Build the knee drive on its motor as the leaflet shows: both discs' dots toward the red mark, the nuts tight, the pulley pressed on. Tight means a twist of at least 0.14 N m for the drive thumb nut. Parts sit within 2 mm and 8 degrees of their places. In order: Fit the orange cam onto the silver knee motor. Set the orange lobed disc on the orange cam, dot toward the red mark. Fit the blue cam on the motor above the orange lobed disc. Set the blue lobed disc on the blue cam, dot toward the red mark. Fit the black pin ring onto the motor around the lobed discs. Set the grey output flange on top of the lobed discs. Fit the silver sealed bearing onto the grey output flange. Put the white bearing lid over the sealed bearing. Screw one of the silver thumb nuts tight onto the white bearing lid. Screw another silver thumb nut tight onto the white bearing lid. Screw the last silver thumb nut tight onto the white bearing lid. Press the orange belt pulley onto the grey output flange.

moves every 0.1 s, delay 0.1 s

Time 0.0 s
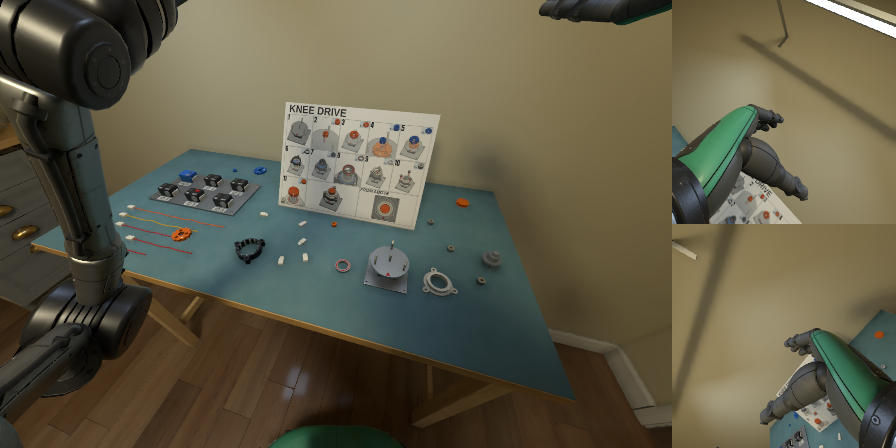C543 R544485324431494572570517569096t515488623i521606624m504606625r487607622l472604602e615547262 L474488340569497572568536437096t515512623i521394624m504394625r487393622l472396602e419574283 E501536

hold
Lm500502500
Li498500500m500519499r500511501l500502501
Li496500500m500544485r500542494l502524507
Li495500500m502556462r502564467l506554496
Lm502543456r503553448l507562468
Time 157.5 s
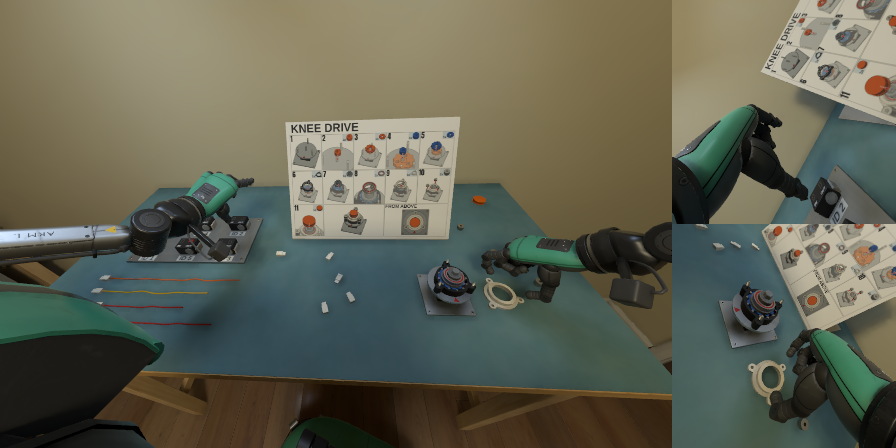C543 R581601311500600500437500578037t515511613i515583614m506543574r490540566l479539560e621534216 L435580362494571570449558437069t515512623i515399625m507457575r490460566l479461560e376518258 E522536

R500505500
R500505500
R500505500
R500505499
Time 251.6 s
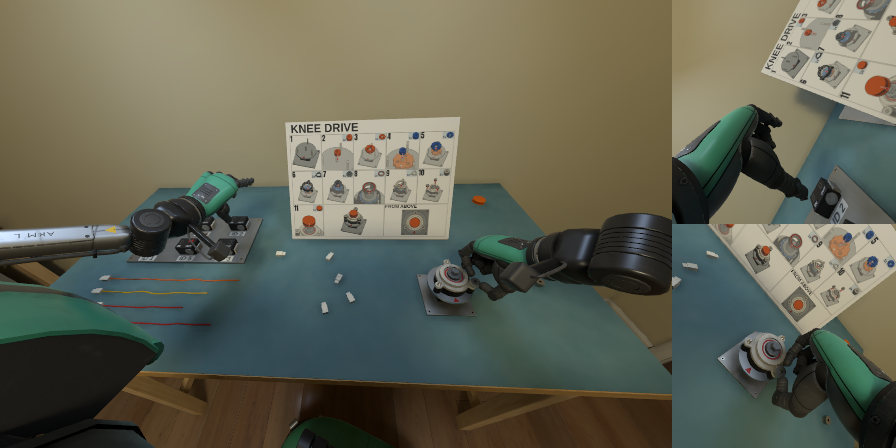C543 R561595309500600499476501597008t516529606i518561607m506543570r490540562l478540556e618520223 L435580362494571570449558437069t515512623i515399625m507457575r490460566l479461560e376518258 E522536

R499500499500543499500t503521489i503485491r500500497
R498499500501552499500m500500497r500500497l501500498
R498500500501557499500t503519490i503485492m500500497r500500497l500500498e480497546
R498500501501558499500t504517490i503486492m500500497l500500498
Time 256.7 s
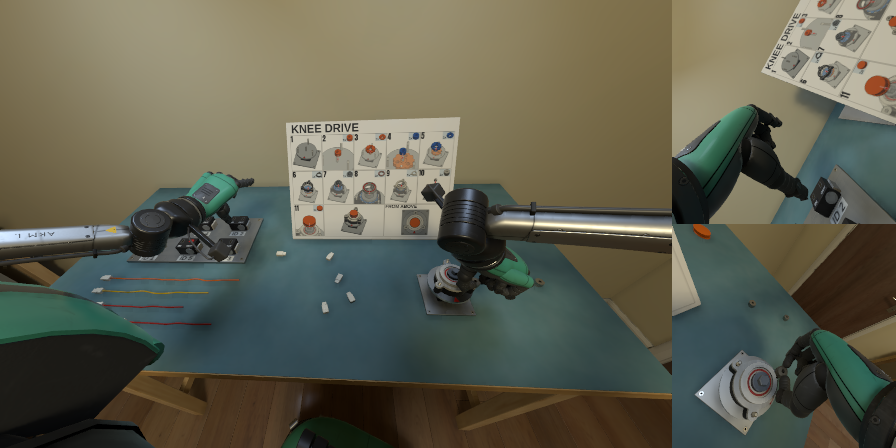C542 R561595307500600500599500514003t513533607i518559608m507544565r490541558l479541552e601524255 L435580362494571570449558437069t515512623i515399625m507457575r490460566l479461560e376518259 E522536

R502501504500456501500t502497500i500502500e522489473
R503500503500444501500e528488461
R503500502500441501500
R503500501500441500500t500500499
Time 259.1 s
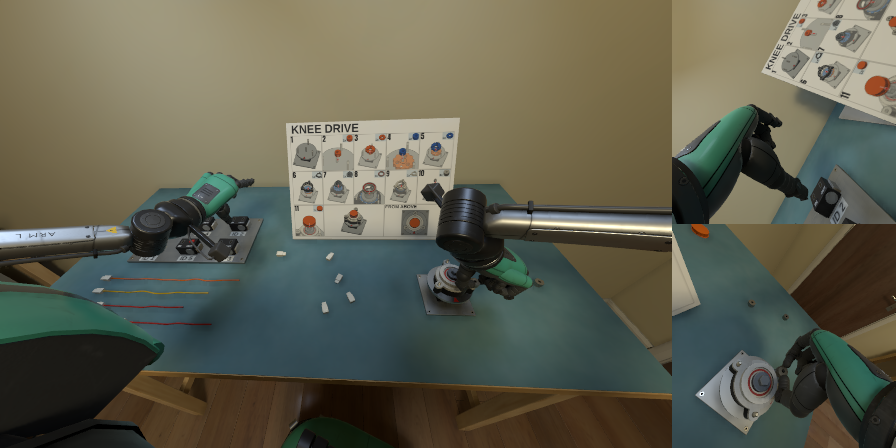C542 R560595307500600499599500514004t515533607i518559608m507545564r490542557l478541552e600524256 L435580362494571570449558437069t515512623i515399625m507457575r490460566l479461560e376518259 E522536

Ri501494497m500500499
R500500501500500500500r500501499l500500499
Rt502504498
Rm500501499r500501498
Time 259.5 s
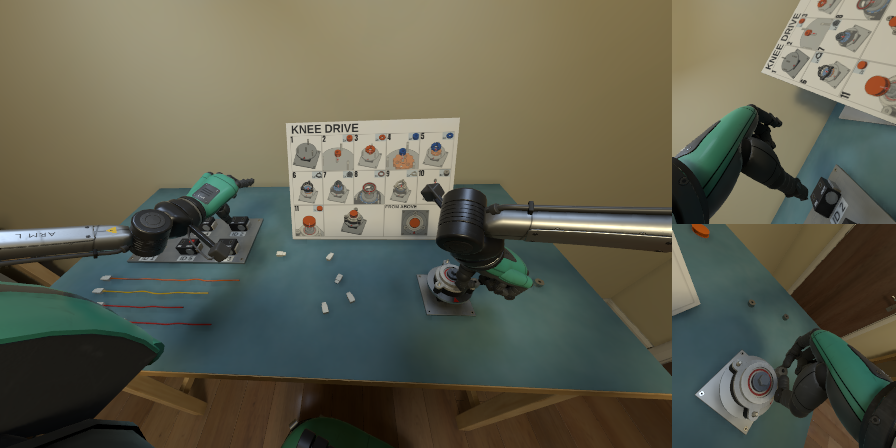C542 R560595307500600499599500514004t515533607i518559608m507544564r490542557l478541552e600524256 L435580362494571570449558437069t515512623i515399625m507457575r490460566l479461560e376518259 E522536

hold
R500500500500500500500
hold
hold
hold
R500500500
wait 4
R500500502500502500500t500502499i501497499
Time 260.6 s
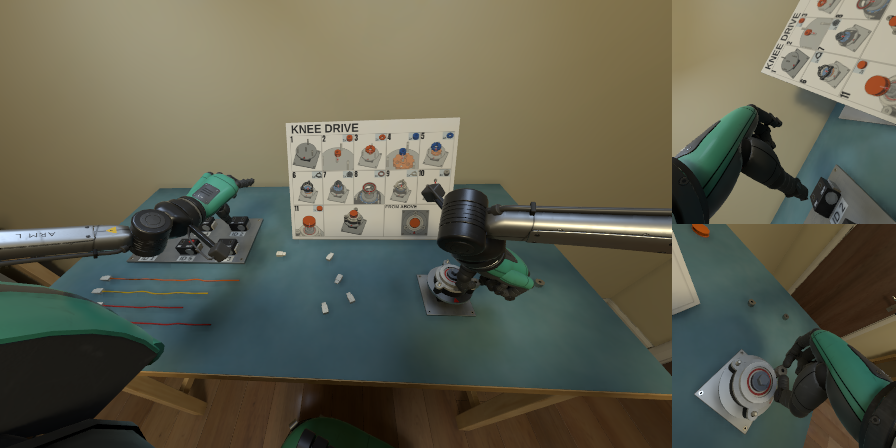C542 R560595307500600499599500515004t516533607i518559607m507545563r490543556l478541551e601524255 L435580362494571570449558437069t515512623i515399625m507457575r490460566l479461560e376518259 E522536

R501499504501500500500t499500500i500499500
R502500505501479500500t500499500i500501500
R503500505500456500500t501498500i499502500e521490474
R503500503500444500500t502497500i500503500e529489461
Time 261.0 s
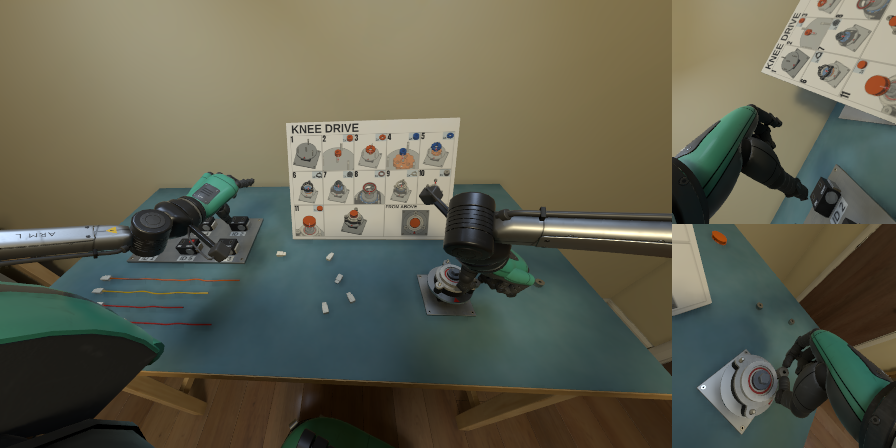C542 R561595308500600500594500533006t514532607i518559608m507545563r490543556l478541551e602523254 L435580362494571570449558437069t515512623i515399625m507457575r490460566l479461560e377518259 E522536

R503500502500441501500i500502500
R502501502500440501500t501500499e531502448
R502500502501441501500
R502499502501447501500e518502458
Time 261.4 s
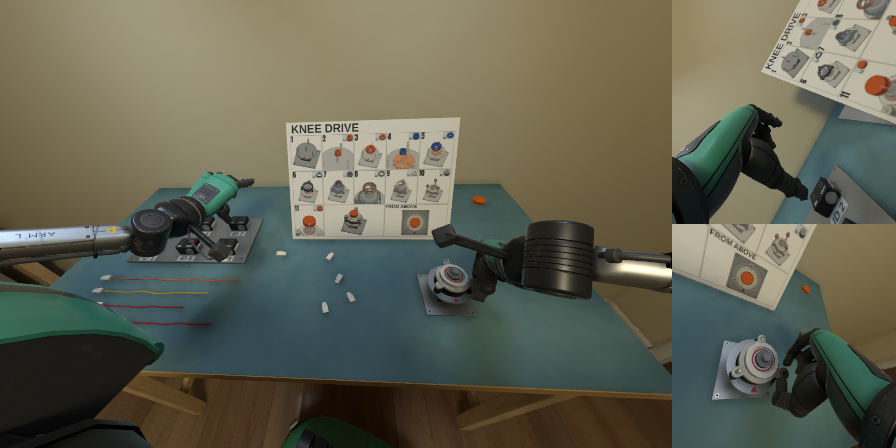C543 R561595308500600499537501593010t516529607i518562608m507545563r490543556l478541551e614521236 L435580362494571570449558437069t515512623i515399625m507457575r490460566l479461560e376517259 E522536

R501499502501452501500t499501499e509495471 Le500499501
R500499502501462501500t501502499i500499500m499498511r500497510l501498509
R500499502501481501500t502509496i501493497m500498510r500498509l501498507
R500499500500503501500t503517492i503485492m500499505r500499505l501499504
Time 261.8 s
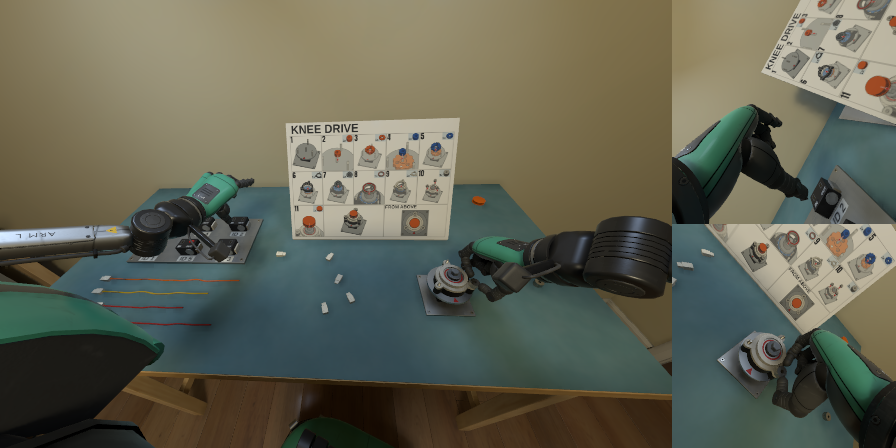C542 R561595309501600500477501597008t516530607i518561608m506544568r490541560l478540555e618521224 L435580362494571570449558437069t515512623i515399625m507457575r490460566l479461560e376518259 E522536

R500499499500527500500t504524486i505480486m500500497r500501497l501501498
R499499500500543500500t503520489i503485490m500500497r500500497
R499499500501552500500i501484490m500500497r500500497l501501498
R499499500501556499500t503518490i503486492m500500497r500500497l500500498e481497544
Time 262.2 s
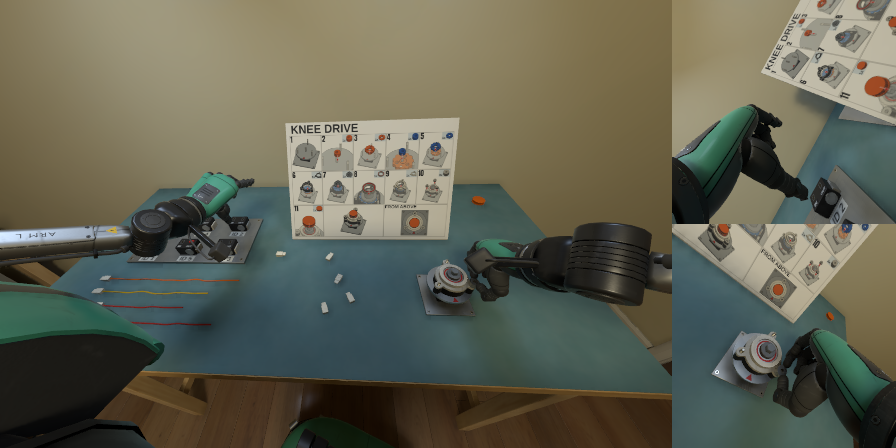C542 R561595308500600499518501598004t516532606i518558607m506543569r490541561l479540555e617521227 L435580362494571570449558437069t515512623i515399625m507457575r490460566l479461560e376518259 E522536

R498499501501558499500t504516491i503487492l500500498
R498499502500559499500t504514492i502489493m500500497r500501497l500500498e469500551
R498499502500558498500t504511494i502491495m500500497l500501498
R498499503500554498500t504509495i501493496m500501498r500501498
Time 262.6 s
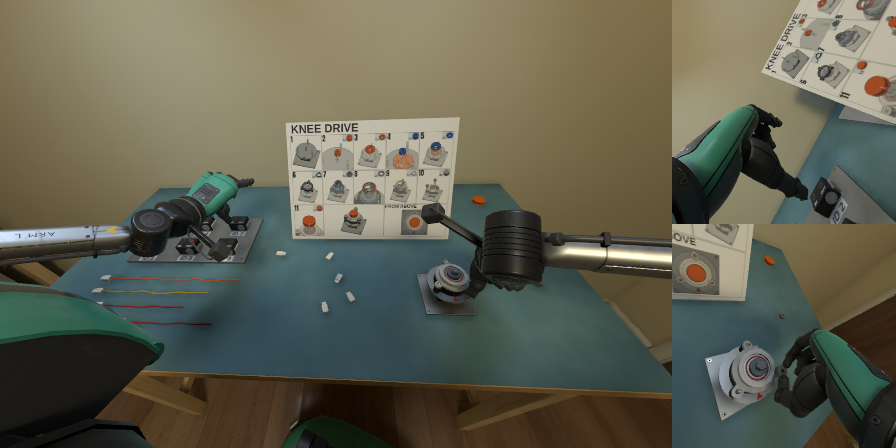C542 R561595307499600500585501552003t515533607i519558607m506543565r490541558l479540553e608521245 L435580362494571570449558437069t515512623i515399625m507457575r490460566l479461560e376518259 E522536

R498499504500535499500t505508495i500494496m500501498r500501498l500501498
R500499504500514499500t505506496i500495497
Rt505505497m500501499
Ri501496498r499501500
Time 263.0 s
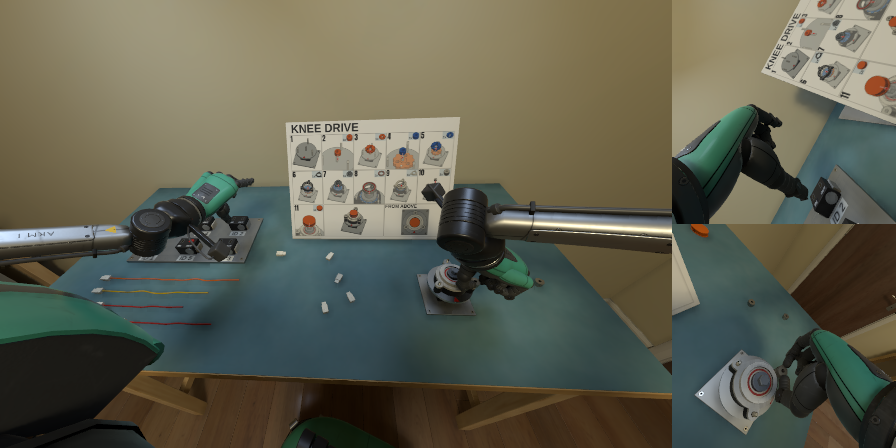C542 R560595307500600499599500514004t514533607i518559607m506544563r490542556l478542551e601525255 L435580362494571570449558437069t515512623i515399625m507457575r490460566l479461560e376517259 E522536

hold
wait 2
R500500501500500500500t505504497
hold
hold
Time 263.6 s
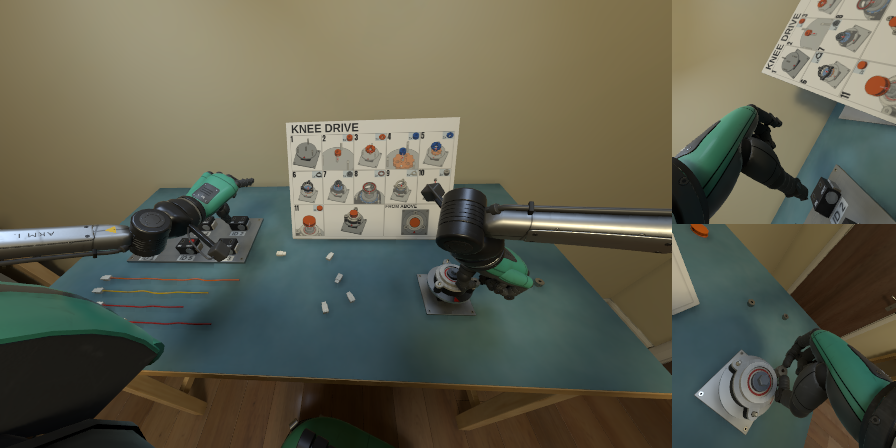C542 R560595307500600499599500514004t515533607i519559607m506545562r489543556l478542551e601525256 L435580362494571570449558437069t515512623i515399625m507457575r490460566l479461560e376518259 E522536

hold
R500500500500500500500
hold
R500500501
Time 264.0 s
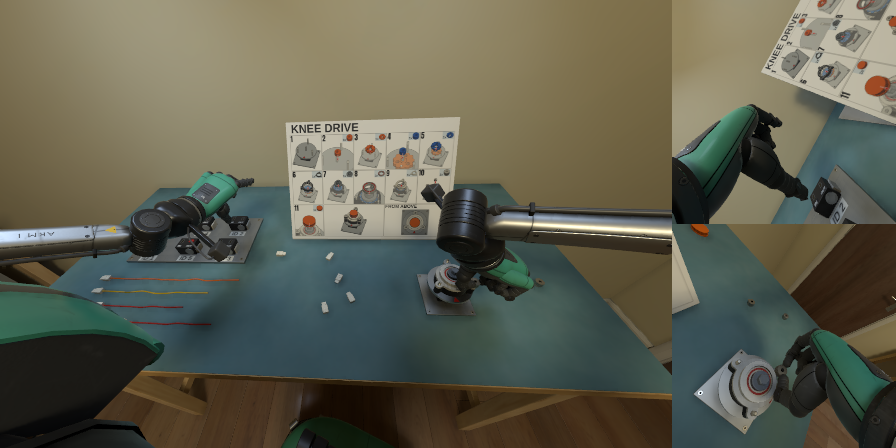C543 R560595306500600499599500514004t517533607i519559607m506545562r489543556l478542551e601525255 L435580362494571570449558437069t515512623i515399625m507457575r490460566l479461560e376517259 E522536

hold
R500500500
hold
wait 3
R500499503500502500500t501502499i500497499
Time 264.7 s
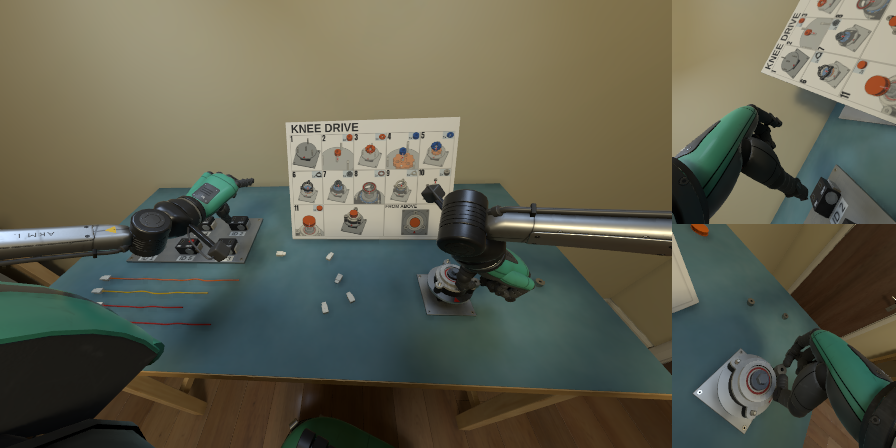C543 R560595306500600499599500514004t517533606i519559607m506545562r489543556l478542551e601525255 L435580362494571570449558437069t515512623i515399625m507457575r490460566l479461560e376517259 E522536

R501499506501500500500t500501500i500499500e496491502
R502500507501483500500t500499500i500501500e503483493
R502501506501463500500t501498500i500502500
R503502503500454501500t502497500i500503499
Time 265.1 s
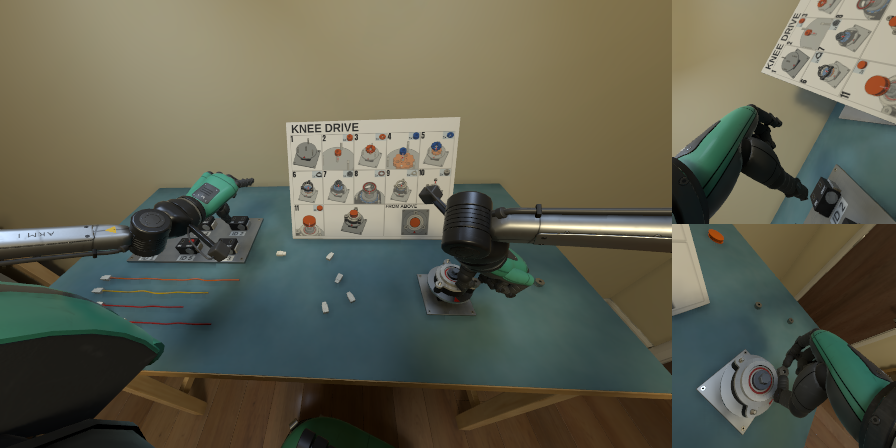C543 R561595307500600500597500523005t516532607i518560608m506545562r489543556l478542551e601521255 L435580362494571570449558437069t515512623i515399625m507457575r490460566l479461560e376517259 E522536

R503503502500453501500i500502500
R503502502500453500500t501499499
R502501501500453500500
R502500501500453501500e521501459
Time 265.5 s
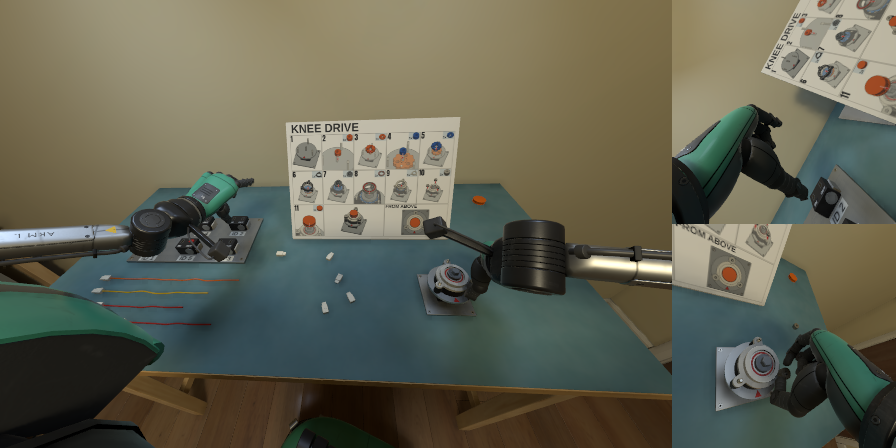C543 R561596308500600499555500584010t519529607i518562608m506545562r489543556l478542551e611520241 L435580362494571570449558437069t515512623i515399625m507457575r490460566l479461560e376518259 E522536

R502499502501456501500i500498500m500499512r501497510l501497509
R502498502501472501500i500495500
Rm500499510
Rt499501500i500495500
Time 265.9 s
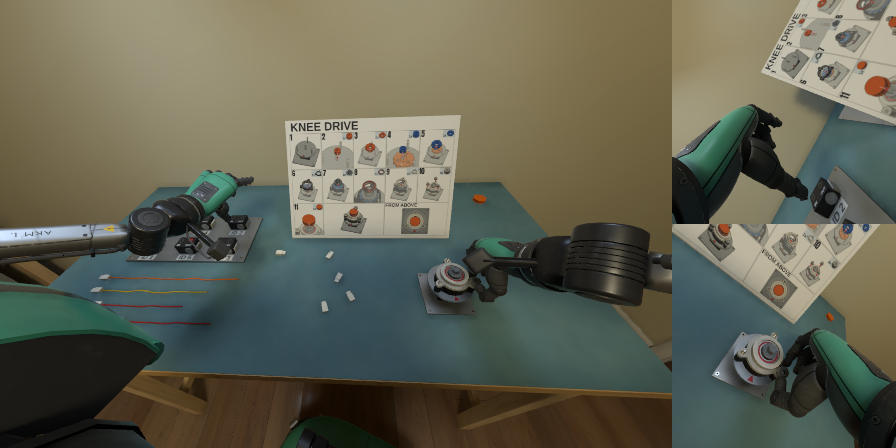C543 R561595309500600500508500600008t518528607i518559608m506544573r490540565l479539558e617521227 L435579362494571570449558437069t515512623i515399625m507457575r490460566l479461560e376517258 E522536

Ri500495500
hold
Rt500506497i501496497
Rt501516493i503489492m500500497r500500498l500501498
Rt502524487i504482486r500500497l501500497
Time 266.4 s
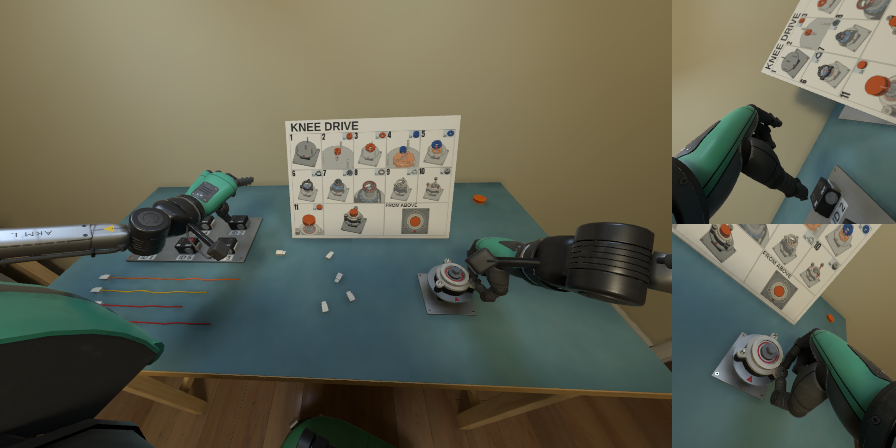C543 R561595309500600500508500600006t518529607i519556608m507543574r490540566l479539560e617521226 L435579362494571570449558437069t515512623i515399625m507457575r490460566l479461560e376517258 E522536

Rt502524485i505479484m500500497
Rt503525484i506477483m500500497r500500497l501500497
Ri505477483m500500497r500500497
R500500501500501500500m500500497l500500497
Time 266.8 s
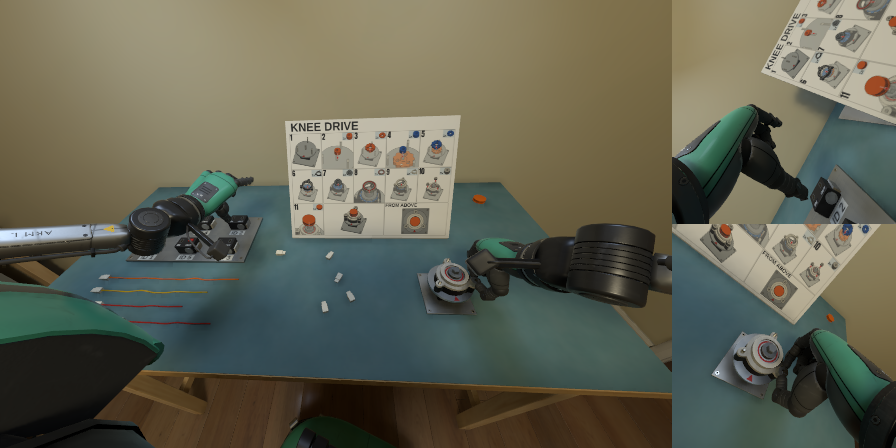C543 R561595309500600500508500600004t518531607i518557608m507543571r491540563l479539556e618521226 L435579362494571570449558437069t515512623i515399625m507457575r490460566l479461560e376517258 E522536

R500501501500510500500m500500497r500500497l500500498
R500501501499519500500
R500501501499524500500m500500497r499501497l500501498
R500501501499525499500e490497523
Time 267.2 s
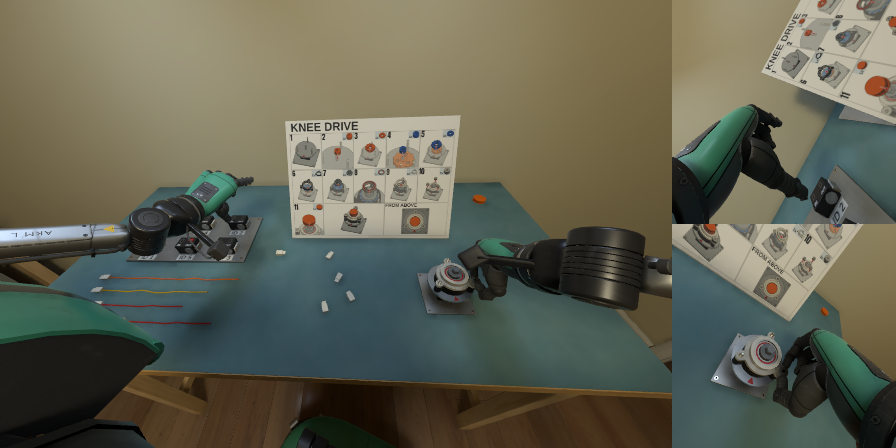C543 R561595308500600501521499598003t516532608i519557608m507543567r491540559l479539554e617521229 L435579362494571570449558437069t515512623i515399625m507457575r490460566l479461560e376517258 E522536

R500501501499525499500m500500497
R500501501499525500500
R500501501499525500500m500501498r500501499l500501499e486497524
R500500501499525500500
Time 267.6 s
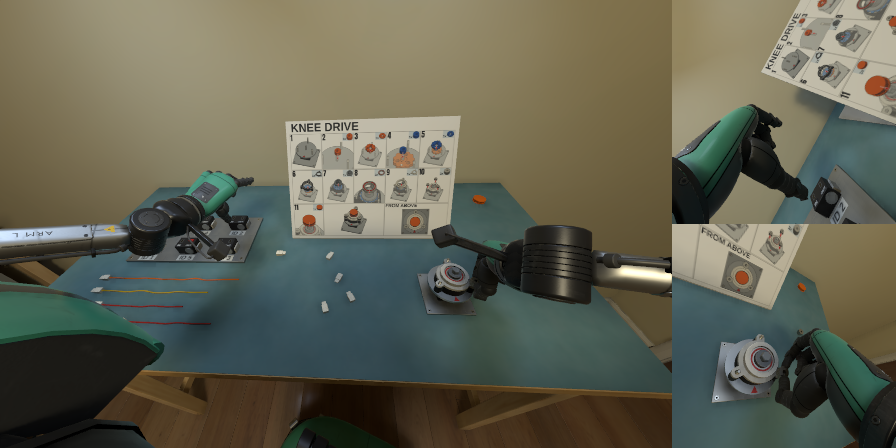C543 R561595308500600501554499584003t513533607i519556608m507544564r490541557l479540552e613521237 L435579362494571570449558437069t515512623i515399625m507457575r490460566l479461560e376517258 E522536

R500500501499526499500
R499500501499524499500t509524483m500501500r500501499l500501499
R499500501499515500500
hold
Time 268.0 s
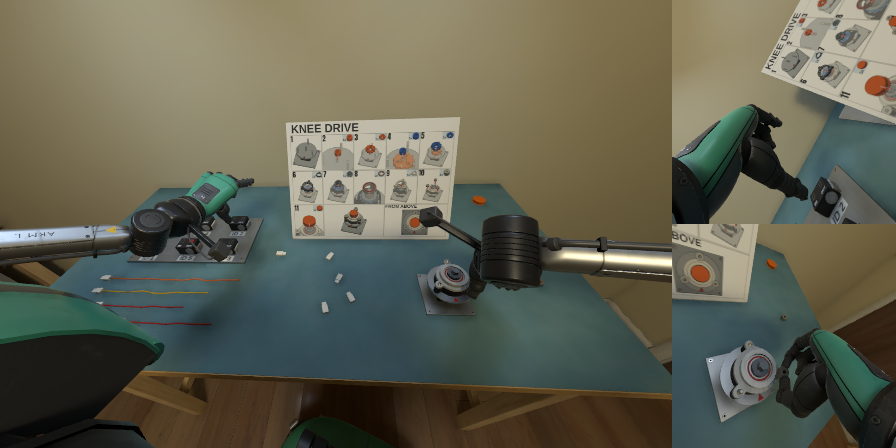C542 R561596308500600501580499560003t513533607i519557609m507545563r490542557l478541551e608521246 L435580362494571570449558437069t515512623i515399625m507457575r490460566l479461560e376518259 E522536

R500500502
hold
hold
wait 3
Rt510524483i505478483r500501500
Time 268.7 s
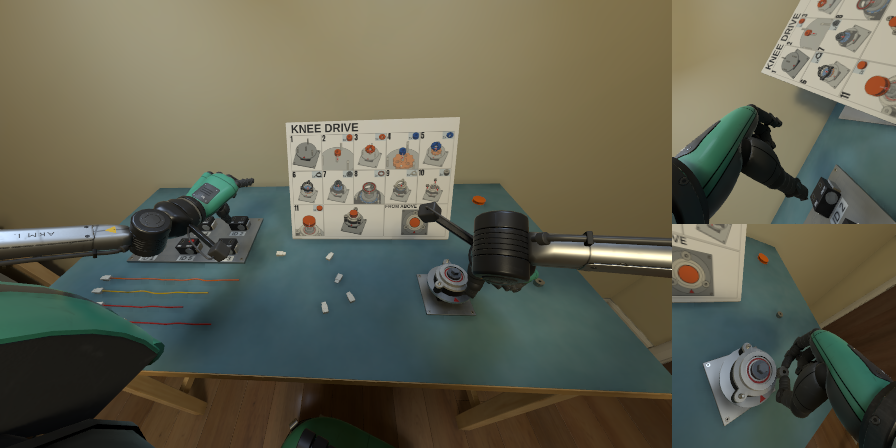C542 R561596308500600500583500556003t513533607i519557609m507545563r490542556l478542551e607522247 L435580362494571570449558437069t515512623i515399625m507457575r490460566l479461560e376518259 E522536

hold
hold
hold
hold
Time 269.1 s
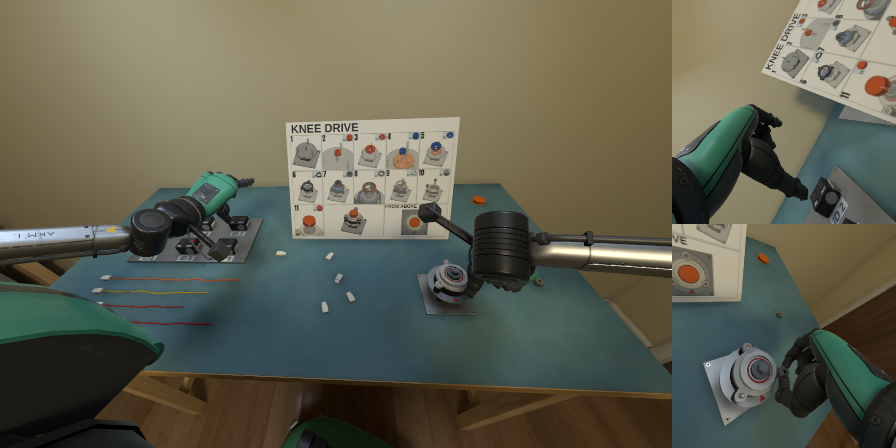C542 R561596308500600500583500556003t514533608i518557609m507545563r490543556l478542551e607522247 L435580362494571570449558437069t515512623i515399625m507457575r490460566l479461560e376518259 E522536

hold
hold
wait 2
Rt510524483i505478484
hold
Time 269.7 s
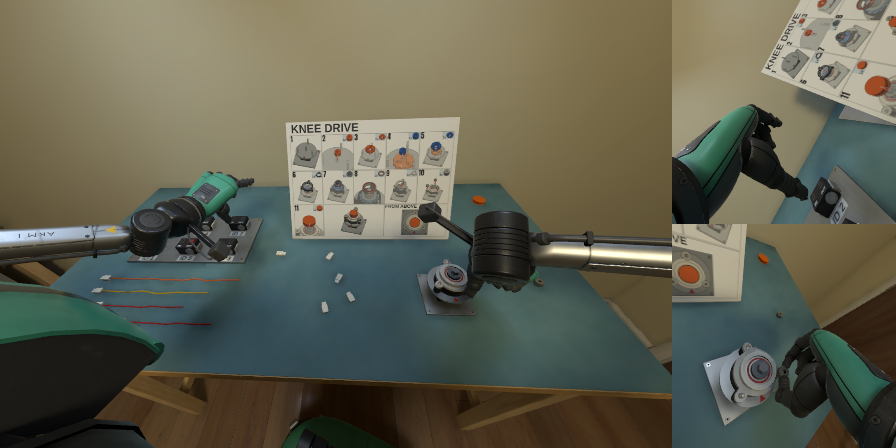C542 R561596308500600501583500556003t514533608i518557609m507545563r490543556l478542551e607522247 L435580362494571570449558437069t515512623i515399625m507457575r490460566l479461560e376518259 E522536

hold
hold
hold
hold
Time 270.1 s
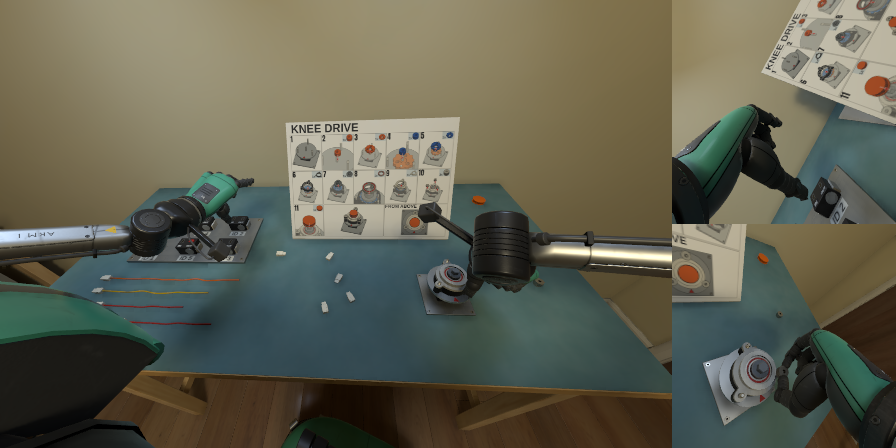C542 R561596308500600501583500556004t515533608i519557609m507545563r490543556l478542551e607522247 L435580362494571570449558437069t515512623i515399625m507457575r490460566l479461560e376518259 E522536

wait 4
R499502502499498500500t509522486i505480487
R499502502499495500500t504510495i501491495
R499502502499495501500t500499500i501500500
R499502502499497501500i500501500
